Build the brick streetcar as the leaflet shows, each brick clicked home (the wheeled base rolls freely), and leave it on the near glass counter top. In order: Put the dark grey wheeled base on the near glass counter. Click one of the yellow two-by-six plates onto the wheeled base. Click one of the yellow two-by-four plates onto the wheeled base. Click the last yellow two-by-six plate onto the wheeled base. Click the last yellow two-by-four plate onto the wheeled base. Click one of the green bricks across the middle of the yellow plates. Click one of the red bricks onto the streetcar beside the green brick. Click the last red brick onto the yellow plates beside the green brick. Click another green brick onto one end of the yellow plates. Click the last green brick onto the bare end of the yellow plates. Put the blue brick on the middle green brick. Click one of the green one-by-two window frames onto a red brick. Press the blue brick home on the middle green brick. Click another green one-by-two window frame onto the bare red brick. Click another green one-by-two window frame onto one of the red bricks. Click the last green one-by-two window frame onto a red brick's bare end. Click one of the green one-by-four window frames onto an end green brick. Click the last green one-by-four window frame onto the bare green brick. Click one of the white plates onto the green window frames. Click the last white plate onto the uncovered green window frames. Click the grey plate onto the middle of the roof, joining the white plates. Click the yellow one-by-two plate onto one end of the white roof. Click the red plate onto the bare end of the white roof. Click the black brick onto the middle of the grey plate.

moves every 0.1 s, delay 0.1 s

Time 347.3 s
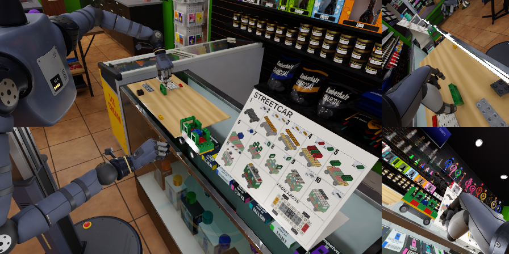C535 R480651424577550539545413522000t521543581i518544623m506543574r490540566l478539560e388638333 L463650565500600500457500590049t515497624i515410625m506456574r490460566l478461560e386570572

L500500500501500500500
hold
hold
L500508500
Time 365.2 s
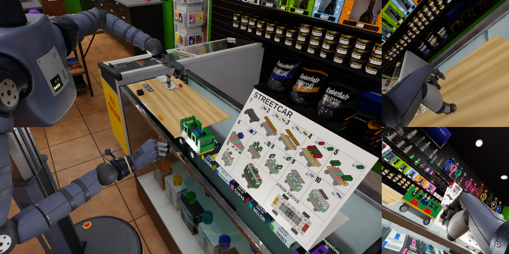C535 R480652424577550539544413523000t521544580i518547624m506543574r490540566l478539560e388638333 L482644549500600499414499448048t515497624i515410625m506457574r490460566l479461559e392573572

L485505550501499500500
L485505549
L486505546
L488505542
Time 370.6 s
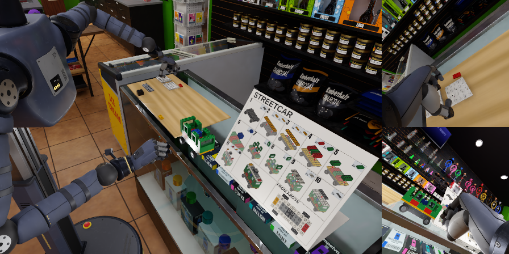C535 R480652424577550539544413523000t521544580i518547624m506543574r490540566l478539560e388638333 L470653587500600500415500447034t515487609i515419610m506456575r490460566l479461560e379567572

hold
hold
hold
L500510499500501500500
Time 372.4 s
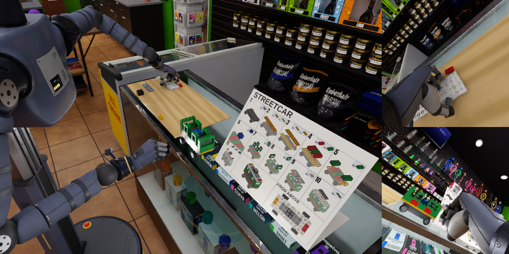C535 R480652424577550539544413523000t521544580i518547624m506543574r490540566l478539560e388638333 L470667587500600500414500449032t516484608i515418610m506456575r490460566l479461560e384571572

hold
L500503500m500500497r500500497
Lm500500497r499500497l501500498
hold
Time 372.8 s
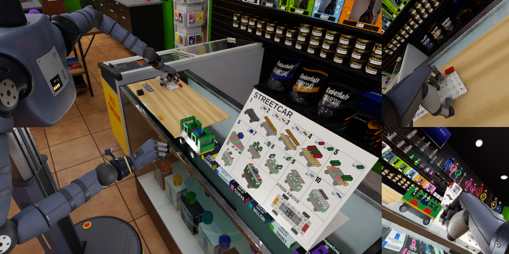C535 R480652424577550539544413523000t521544580i518547624m506543574r490540566l478539560e388638333 L471667587500600500414501449032t516485608i515419610m506456571r491460563l479461557e385571572

Lt499497500m500500497r500499498l500499498
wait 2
L500502500t499499500i500502500
L500500500t501500500i500500501m500500501r500501501l500501501
L500499500t500501501i500499501
L500497500
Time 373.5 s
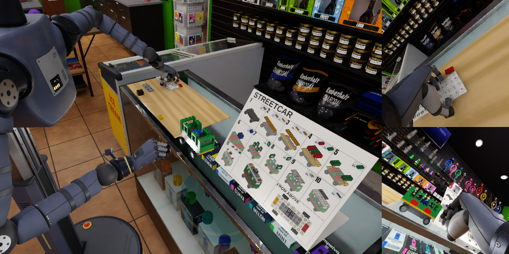C535 R480652424577550539544413523000t521544580i518547624m506543574r490540566l478539560e388638333 L471667587500600500414500449032t516485608i515419610m506456568r490459560l478460555e385571572

L500489500i500500499
L500482500i500501499m500500502r500500501l501500501
L499474500m500500504r500500502l501500502
L500472500t499501500i500501500m500500504
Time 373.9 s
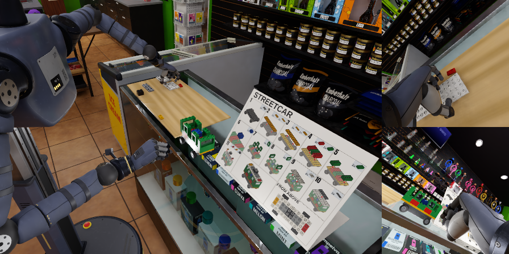C535 R480652424577550539545413523000t521544580i518547624m506543574r490540566l478539560e388638333 L471663587500600500414500449033t516486609i515419610m506456569r490460561l478461556e383569572

L500481500m500500503r500500502l500500502
Lm500500502r500500502l500500502
Lr500500502
L500500500m500500501r500500502l500500501
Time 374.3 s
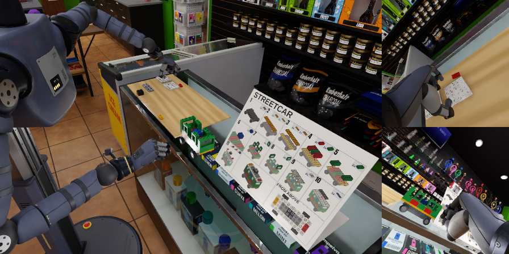C535 R480652424577550539544413523000t521544580i518547624m506543574r490540566l478539560e388638333 L470655587500600500414500449034t515487609i515420610m506457573r491460564l479461558e379567572

L499498500l500500501
L497491504
L495483510500499500500
L489483520
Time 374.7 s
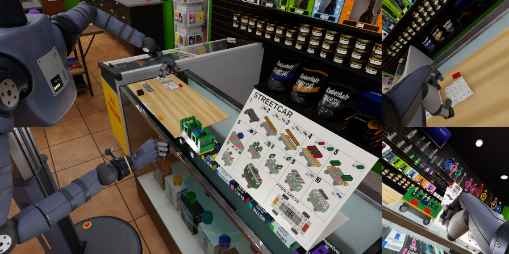C535 R480652424577550539545413523000t521544580i518547624m506543574r490540566l478539560e388638333 L470653588500600500414500449034t515487609i515420610m506457574r491460566l479461560e378566572

L484489529500499500500
L481496533500498500500
L481500534
L484505530500499500500e496501500
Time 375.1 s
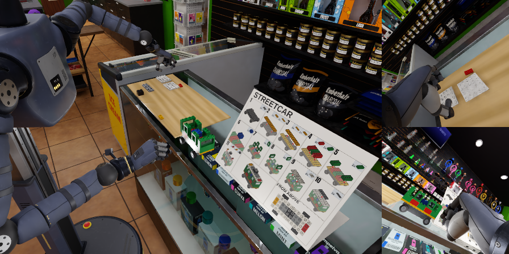C535 R480652424577550539544413523000t521544580i518547624m506543574r490540566l478539560e388638333 L464648599500600500415500447034t515487609i515420610m506457574r491460566l479461560e374563572

L487509524500499500500
L492512515
L495514508
L499509503
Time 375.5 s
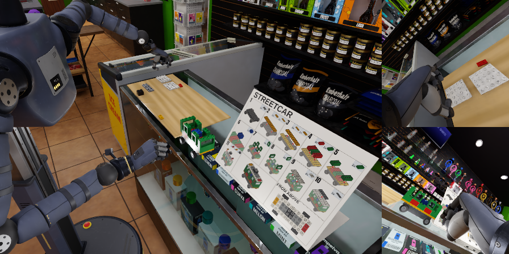C535 R480652424577550539544413523000t521544580i518547624m506543574r490540566l478539560e388638333 L458652609500600500416500446034t515487609i515420610m506457574r491460566l479461560e373564572

hold
hold
hold
L499510499
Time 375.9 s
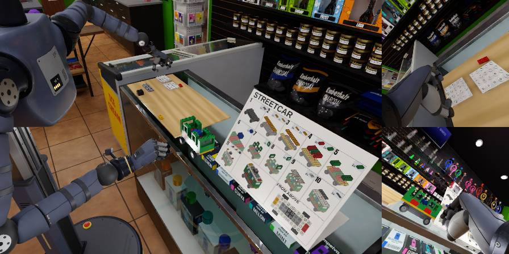C535 R480652424577550539544413523000t521544580i518547624m506543574r490540566l478539560e388638333 L458654610500600500416500446034t515487609i515420610m506457574r491460566l479461560e374564572

L499520499
L500524500
L500522500
L500518500
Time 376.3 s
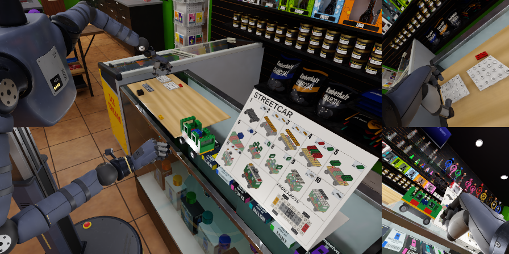C535 R480652424577550539545413523000t521544580i518547624m506543574r490540566l478539560e388638333 L458662610500600500416500446034t515487609i515420610m506457574r491460566l479461560e377566572

L499513500
L499506500
L500502500
hold
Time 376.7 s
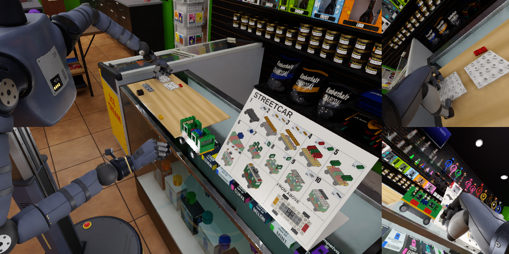C535 R480652424577550539544413523000t521544580i518547624m506543574r490540566l478539560e388638333 L458666610500600500416500446034t515487609i515420610m506457574r491460566l479461560e380568572

hold
Lt501495498i501505498
L500502500500499500500t501494498
L500503500i501505498
L500502499500500500500t500499500i500501500
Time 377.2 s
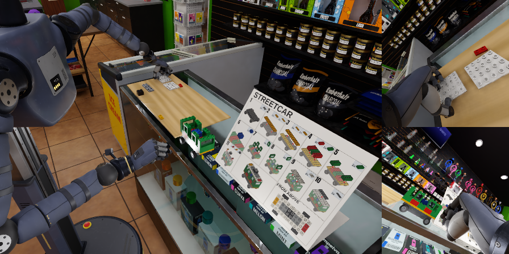C535 R480652424577550539544413523000t521544580i518547624m506543574r490540566l478539560e388638333 L458667610500600500416500445030t516484607i516422608m506457574r491460566l479461560e380568572

Lt500497500i500502500m500500497r500500498l500500498
Lt500498500r500500497
Lm500500497l501500497
Lm500500497r500500497
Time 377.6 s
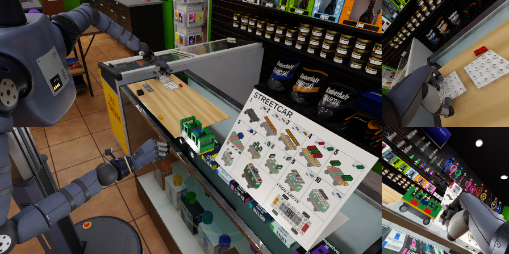C535 R480652424577550539544413523000t521544580i518547624m506543574r490540566l478539560e388638333 L458667610500600500416500445030t516484607i516422608m506456571r491460563l479461557e381568572

Lm500500497r500500497l501500498
hold
Lm500500497r499499498l500499498
hold
hold
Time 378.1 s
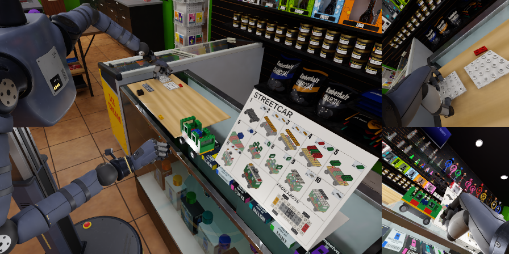C535 R480652424577550539544413523000t521544580i518547624m506543574r490540566l478539560e388638333 L458667610500600500416500445030t516484607i516422608m506456567r490459560l479460555e381568572

L500498500
L500494500
L501488500
L500482500
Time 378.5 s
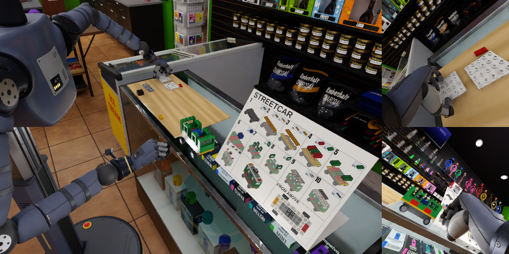C535 R481652424577550539545413523000t521544580i518547624m506543574r490540566l478539560e388638333 L458665610500600500416500445030t516484608i516422608m506456566r490459560l479460554e380568572

L499472500
L500466499
L500476499
L500491499
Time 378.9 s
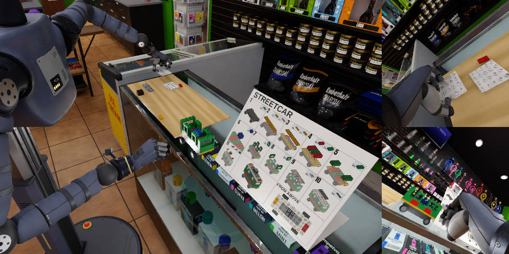C535 R480652424577550539544413523000t521544580i518547624m506543574r490540566l478539560e388638333 L458654610500600500416501445030t516484608i516422608m506456566r490459560l479460554e375564572

hold
hold
hold
hold
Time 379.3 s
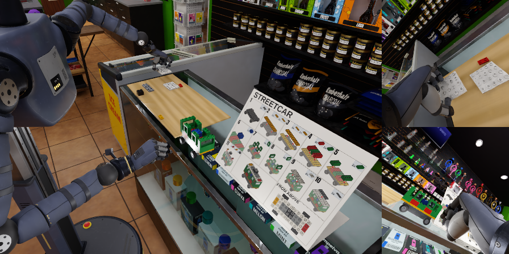C535 R481652424577550539545413523000t521544580i518547624m506543574r490540566l478539560e388638333 L458653610500600500416500445030t516484608i516422608m506456566r490459560l479460554e374563572

L502491492
L505484482
L509483469500501500500
L512488458
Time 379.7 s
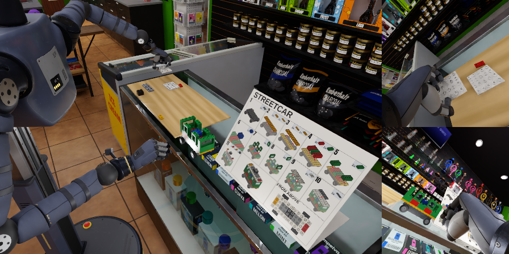C535 R480652424577550539544413523000t521544580i518547624m506543574r490540566l478539560e388638333 L459649605500600500416500445030t516484608i516422608m506456566r490459560l479460554e372562571

L514492451e497503500
L515493448500501500500
L516494447
L515495447499501500500
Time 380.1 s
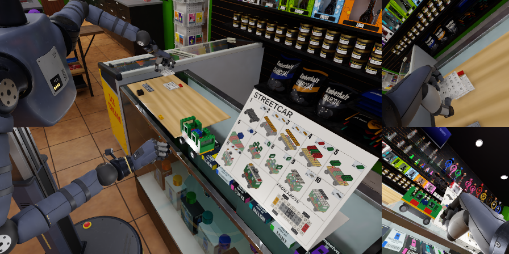C535 R480652424577550539544413523000t521544580i518547624m506543574r490540566l478539560e388638333 L465645584500600501415501447030t516484608i516422608m506456566r490459560l479460554e371562571

L516494446499501500500
L516493446499502500500
L515494446
L515494446500501500500
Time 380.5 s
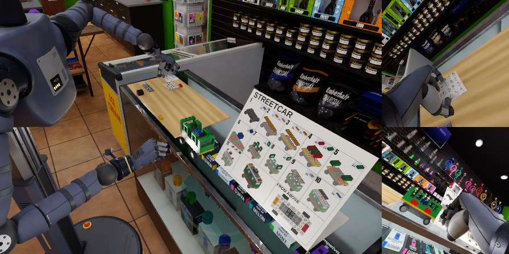C535 R480652424577550539544413523000t521544580i518547624m506543574r490540566l478539560e388638333 L472642561501600500414500448030t516484608i516422608m506456566r490459560l479460554e377565572

L516495446500501500500
L516494446500502500500
L515494447
L515494447
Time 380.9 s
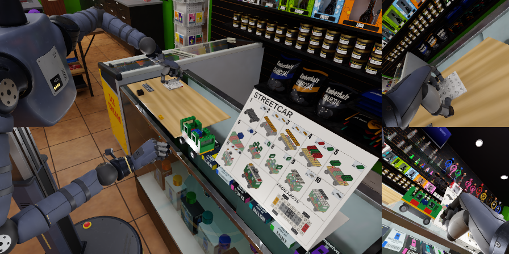C535 R480652424577550539545413523000t521544580i518547624m506543574r490540566l478539560e388638333 L478640538501600500414501450030t516484608i516422608m506456566r490459560l479460554e390572572

L515495446500501501500e547515490
L516494446500502500500e549515485
L516494446500502500500e549516481
L515495446e549516477
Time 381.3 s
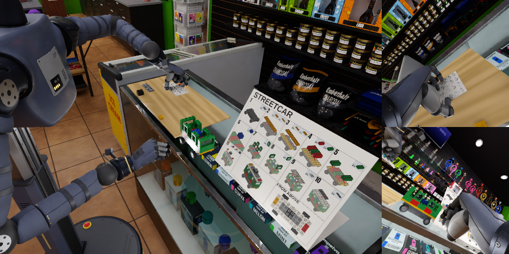C535 R480652424577550539545413523000t521544580i518547624m506543574r490540566l478539560e388638333 L485637515501600500413501451030t516484608i516422608m506456566r490459560l479460554e409579567

L515495446499501500500e549513472
L515497446500502500500e547512469
L516498447e546511464
L516499447500501500500e543510460
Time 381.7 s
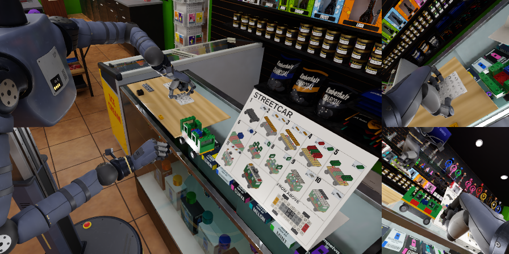C535 R480652424577550539545413523000t521544580i518547624m506543574r490540566l478539560e388638333 L491636492501600500412500453030t516484608i516422608m506456566r490459560l479460554e430585555

L514501449e537509460
L513502454e531508462
L511505462i500503499r500499499l500500499e524507466
L508509470500501499500
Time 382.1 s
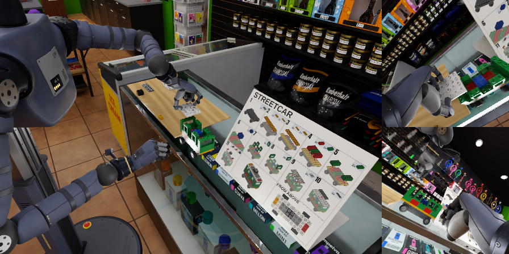C535 R480652424577550539545413523000t521544580i518547624m506543574r490540566l478539560e388638333 L497636471500600500412500453030t516484608i516422608m506456566r490459560l479460554e447589538

L505513480
L502514490
L501508497
hold
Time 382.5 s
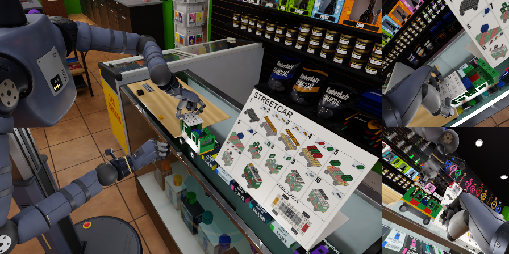C535 R480652424577550539545413523000t521544580i518547624m506543574r490540566l478539560e388638333 L499642464501600500411501454030t516484608i516422608m506456566r490458559l478460553e451592530

L500500500
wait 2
L500501500499500500500
L500501500498500500500
L500502500
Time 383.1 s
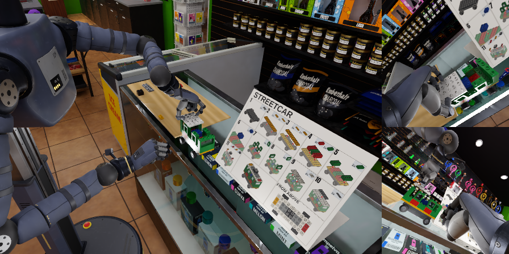C535 R480652424577550539545413523000t521544580i518547624m506543574r490540566l478539560e388638333 L499642464501600499411501454030t516484608i516422608m506456566r490458559l478460553e451593530

L500503500
L500503500
L500502500
L500502500
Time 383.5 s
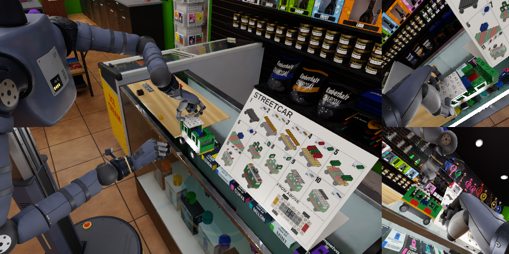C535 R480652424577550539544413523000t521544580i518547624m506543574r490540566l478539560e388638333 L499643464501600498411500454030t516484608i516422608m506456566r490458559l478460553e451593530

L500502501
hold
L500501500
hold
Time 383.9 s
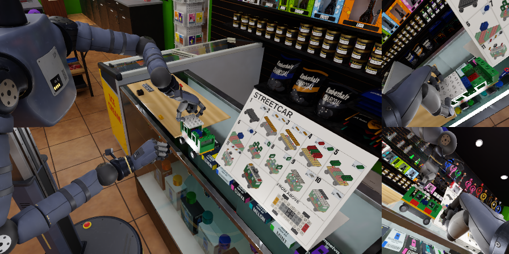C535 R480652424577550539544413523000t521544580i518547624m506543574r490540566l478539560e388638333 L500644464501600498411500454030t516484608i516422608m506456566r490458559l478460553e450594530

hold
hold
hold
Lt500499500i500501500
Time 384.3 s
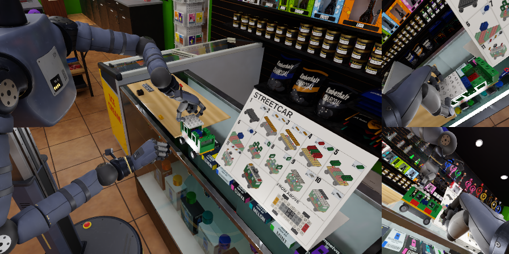C535 R480652424577550539544413523000t521544580i518547624m506543574r490540566l478539560e388638333 L500644464501600498411500454030t516484608i516422608m506456566r490458559l478460553e451594530

Lt500499500i500501500
Lt500502502i500499502
hold
L500499500
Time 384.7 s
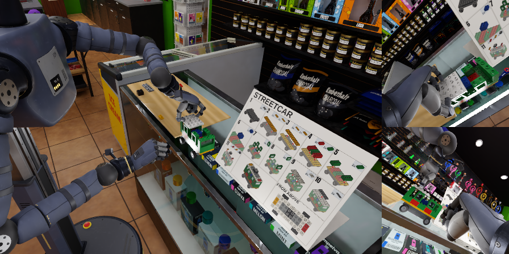C535 R480652424577550539544413523000t521544580i518547624m506543574r490540566l478539560e388638333 L500644464501600498411500454030t516484608i516422609m506456566r490458559l478460553e451594530

L500498500
L500495500
L500490500m500500501r500500501l500500501
L500490500i500499501m500500504r500501503l500501502
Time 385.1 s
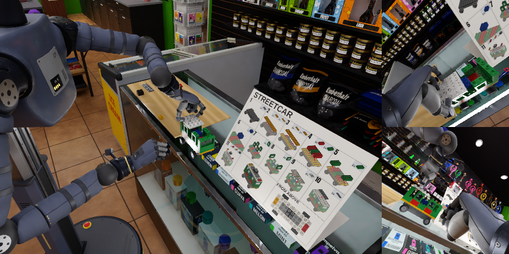C535 R480652424577550539545413523000t521544580i518547624m506543574r490540566l478539560e388638333 L499643464501600498411500454032t516486609i516421610m506456566r490458559l478460553e451593530

L500494500m500500506r500501505l501502503
Lm500500505r500501505l501502503
Lt499501500m500500504r500501503
Lr500500502l500500502
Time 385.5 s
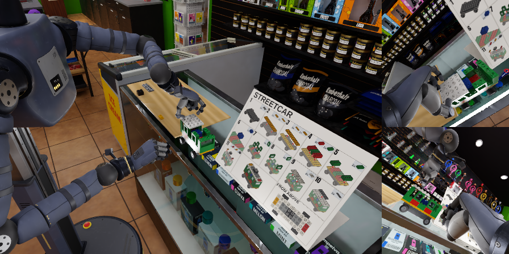C535 R480652424577550539544413523000t521544580i518547624m506543574r490540566l478539560e388638333 L500640464501600498411500454032t516486610i516420611m506457572r490460564l479462557e451592530

R502499505500501500500 Lt501496497i501504497l500499502
R507499517501502499500 Li500504497r500500501l500499502
R512499528502502497500 L498501502t501496498i500504498
R516499535502503495500 L495504505501498501500t500495499i500503499
